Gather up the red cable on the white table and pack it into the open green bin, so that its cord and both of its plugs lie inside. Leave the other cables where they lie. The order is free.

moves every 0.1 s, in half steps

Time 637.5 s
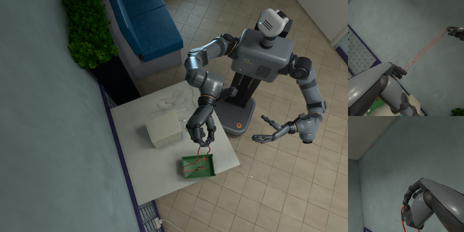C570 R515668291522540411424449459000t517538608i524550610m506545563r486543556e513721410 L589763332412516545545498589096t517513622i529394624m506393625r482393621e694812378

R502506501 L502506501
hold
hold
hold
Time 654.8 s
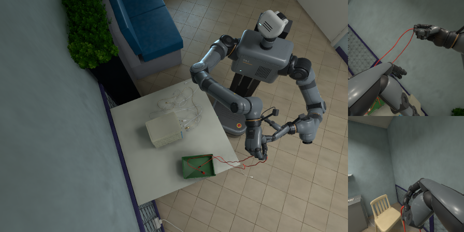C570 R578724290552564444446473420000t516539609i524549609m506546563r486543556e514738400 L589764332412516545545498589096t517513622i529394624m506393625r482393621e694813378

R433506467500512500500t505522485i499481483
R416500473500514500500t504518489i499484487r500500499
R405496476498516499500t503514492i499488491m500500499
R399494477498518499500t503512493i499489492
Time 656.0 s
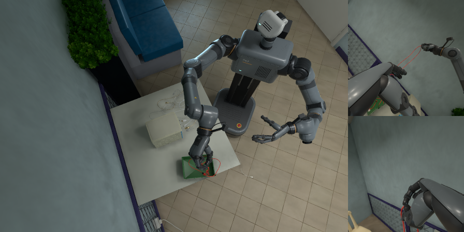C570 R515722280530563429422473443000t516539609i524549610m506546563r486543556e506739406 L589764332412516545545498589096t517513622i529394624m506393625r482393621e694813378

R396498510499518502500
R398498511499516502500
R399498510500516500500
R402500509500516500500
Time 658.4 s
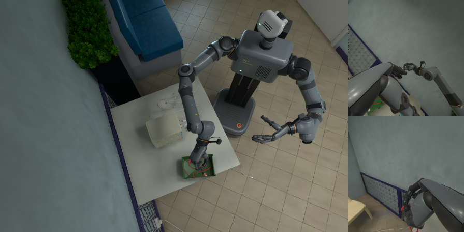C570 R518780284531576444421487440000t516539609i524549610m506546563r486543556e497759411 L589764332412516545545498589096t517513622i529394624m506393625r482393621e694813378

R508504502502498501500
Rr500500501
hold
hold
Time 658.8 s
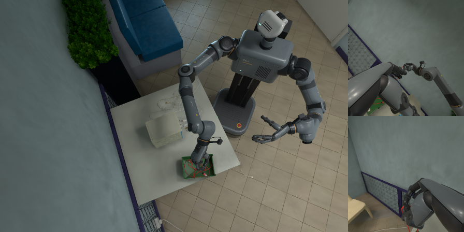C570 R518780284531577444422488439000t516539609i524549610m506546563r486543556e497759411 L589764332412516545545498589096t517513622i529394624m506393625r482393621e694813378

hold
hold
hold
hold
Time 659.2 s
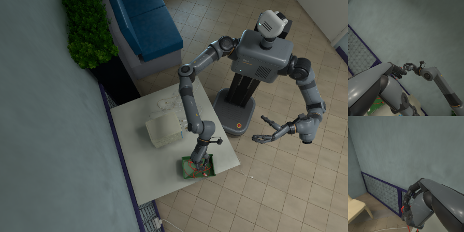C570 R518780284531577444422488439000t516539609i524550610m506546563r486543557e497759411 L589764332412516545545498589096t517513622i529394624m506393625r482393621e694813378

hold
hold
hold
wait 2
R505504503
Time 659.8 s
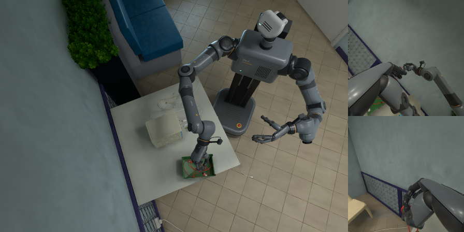C570 R518780284531577444422488439000t516539609i524550610m506546563r486543557e497759411 L589764332412516545545498589096t517513622i529394624m506393625r482393621e694813378

R510510506501498498500
R517522510503498499500
R526532515504496500500
R539544521504494500500
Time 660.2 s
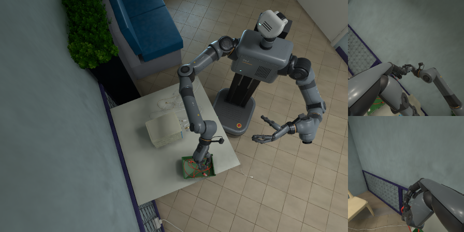C570 R522785286532578446423489437000t516539609i524549610m506546563r486543557e497761412 L589764332412516545545498589096t517513622i529394624m506393625r482393621e694813378

R548552524504494500500
R555562526507492500500
R555570521509492501500
R552576515509492501500
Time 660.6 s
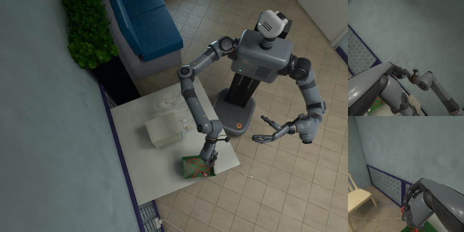C570 R533798292535580452426492433000t516539609i524549610m506546563r486543557e496765412 L589764332412516545545498589096t517513622i529394624m506393625r482393621e694813378

R544580505509494501500
R534582494509496501500
R517580487508498502500
R497576482508500502500
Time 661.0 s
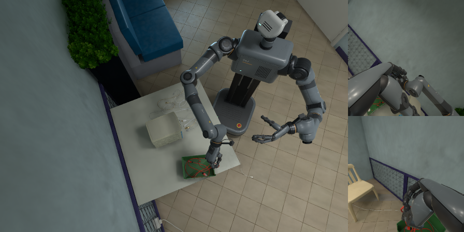C570 R541816291535584458429496430000t516539609i524549610m506546563r486543557e501771408 L589764332412516545545498589096t517513622i529394624m506393625r482393621e694813378

R477568479508504502500
R455556478506508501500t503514492i499488490
R438546479503510502500t504516491i499486489
R422538482503512502500t504518489i499484487
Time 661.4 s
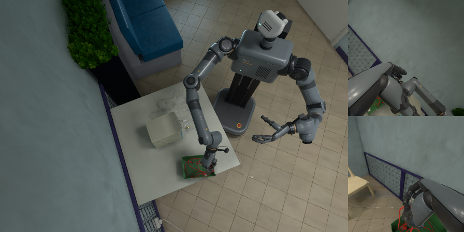C570 R532829286533586461425498433000t516539609i524549610m506546563r486543557e505776405 L589764332412516545545498589096t517513622i529394624m506393625r482393621e694813378

R410532483503514502500t505520487i499482485
R409528485502516501500t504518489i499484487
R407530489502516501500t505520487i499482485
R408534494502514501500t505522485i499481483
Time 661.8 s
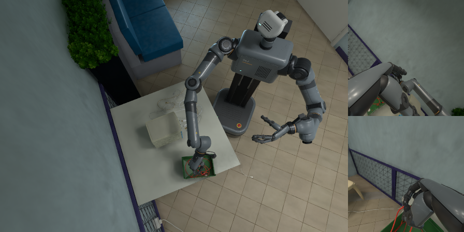C570 R512836283528587460419499442000t516539609i524549610m506546563r486543557e507778403 L589764332412516545545498589096t517513622i529394624m506393625r482393621e694813378

R411536501502514501500t506523484i499479481
R412538511502516501500
R419540519502514501500t505522485i498481483
R433540523501512503500t505520487i499482485
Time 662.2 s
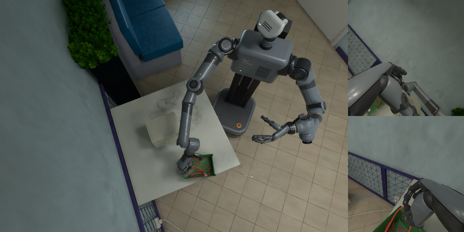C570 R493844284523588459413500451000t516539609i524549609m506546563r486543557e509781403 L589764332412516545545498589096t517513622i529394624m506393625r482393621e694813378

R452538522499510502500t504516491i499486489m500500499r500500499
R478534517500504500500t503512493i499489492
R504530509
R531528500500496500500
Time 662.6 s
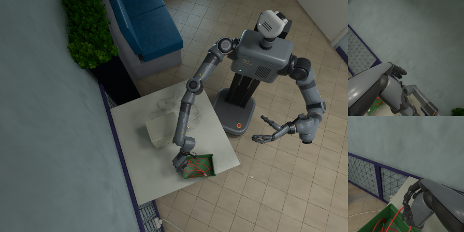C570 R487852288522588458411500454000t516539609i524549610m506546562r486543556e509784404 L589764332412516545545498589096t517513622i529394624m506393625r482393621e694813378

R550528495499492502500m500500501
R561534495502490501500
R565540497500490500500r500500501
R561548499500492500500
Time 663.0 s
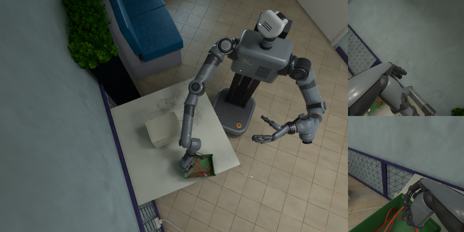C570 R500860287524588460414500448000t516539609i524549610m506546563r486543556e513787403 L589764332412516545545498589096t517513622i529394624m506393625r482393621e694813378

R554554504500492500500
R545554506500494500500
R537550508500494500500
R531542507
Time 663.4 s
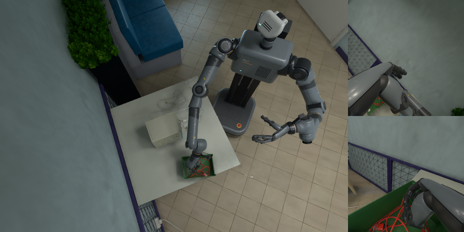C570 R510871288526588461417500444000t516539609i524549610m506546563r486543557e518792401 L589764332412516545545498589096t517513622i529394624m506393625r482393621e694813378

R524534507500496500500
R517522503
R508514502
R504506500
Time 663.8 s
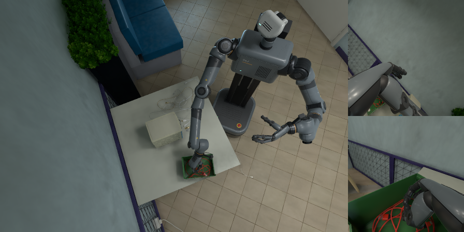C570 R514877289527588462418500443000t516539609i524549610m506546563r486543557e522795401 L589764332412516545545498589096t517513622i529394624m506393625r482393621e694813378

hold
hold
Rm500499500
Rt503506495i500495494m500499503r500499502
Rt502495499i501508498m500500506r500497506
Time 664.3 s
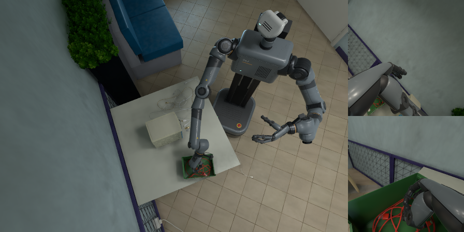C570 R514877289527588462418500443000t516539608i524550609m506545565r486543558e522795401 L589764332412516545545498589096t517513622i529394624m506393625r482393621e694813378

Rt501488500i501516499m500498508r500499506
Rt501486502i501517501m500499508r500498507
Rt500490501i501511501m500500505r500499505
Rt500496499i500504500m500501503
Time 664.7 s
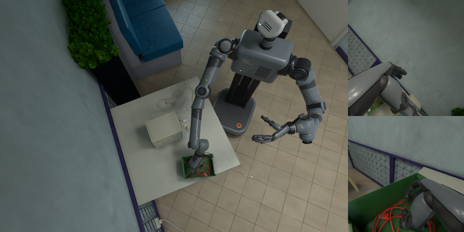C570 R514877289527588462418500443013t517526609i526567609m506544574r487540566e522795401 L589764332412516545545498589096t517513622i529394624m506393625r482393621e694813378

Rm500500502
Rt500500499
R502494501
R499486502
R496472502e471494513
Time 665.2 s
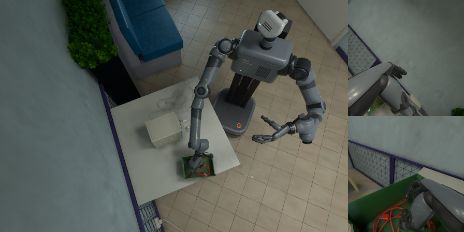C570 R514875289527588461418500443013t517526607i526567609m506544575r487540566e520794401 L589764332412516545545498589096t517513622i529394624m506393625r482393621e694813378

R498460503
R497446505
R496434507
R496426507
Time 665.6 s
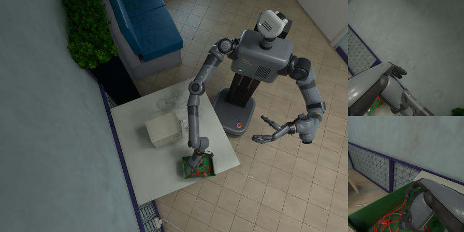C570 R513864290526588461418499443013t517526607i526567609m506544575r487540566e511790405 L589764332412516545545498589096t517513622i529394624m506393625r482393621e694813378

R498424508
R498426515
R498426522499500497500
R500428535498500496500
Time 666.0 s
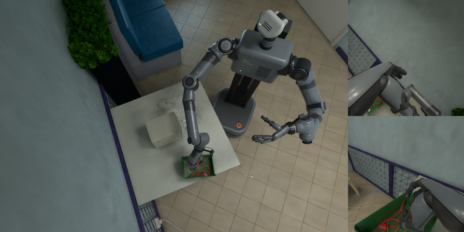C570 R512848293527588461418499443013t517526607i526567609m506544575r487540566e502782410 L589764332412516545545498589096t517513622i529394624m506393625r482393621e694813378

R505430547496502495500
R507434562494502494500
R510438573492502493500
R512438582492502493500
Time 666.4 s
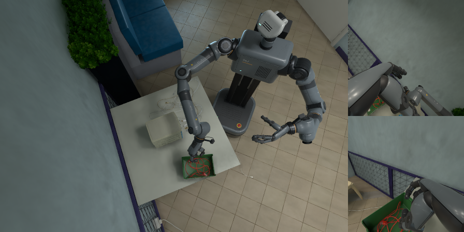C570 R514833306529585456417499444013t517526607i526567609m506544575r487540566e490775423 L589764332412516545545498589096t517513622i529394624m506393625r482393621e694813378

R512438582492502493500
R513440580492502493500
R512446574494500494500
R511452564494500494500
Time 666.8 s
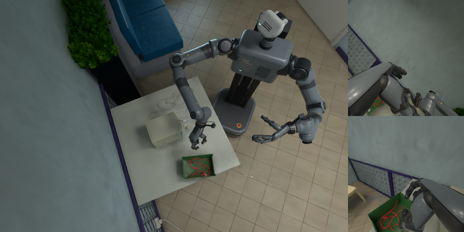C570 R516820323531581450416499445013t517526607i526567609m506544575r487540566e483768439 L589764332412516545545498589096t517513622i529394624m506393625r482393621e694813378

R508464549496500495500
R506474534498500496500
R502484520
hold
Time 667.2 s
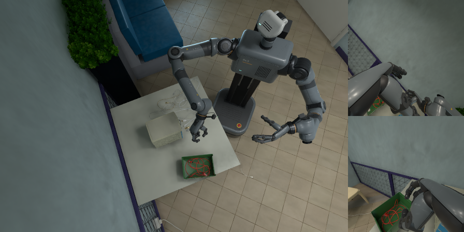C570 R518814331533579448416499446013t517526607i526567609m506544575r487540566e481763447 L589764332412516545545498589096t517513622i529394624m506393625r482393621e694813378

hold
hold
R500500500
hold
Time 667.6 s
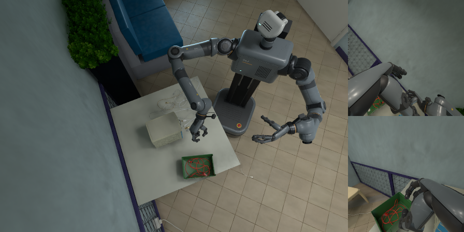C570 R518814331533579449416500446013t517526607i526567609m506544575r487540566e481763447 L589764332412516545545498589096t517513622i529394624m506393625r482393621e694813378

hold
hold
hold
hold
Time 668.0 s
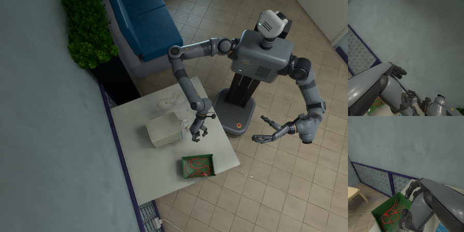C570 R518814331533579449416500446013t517526607i526567609m506544575r487540566e481763447 L589764332412516545545498589096t517513622i529394624m506393625r482393621e694813378

done
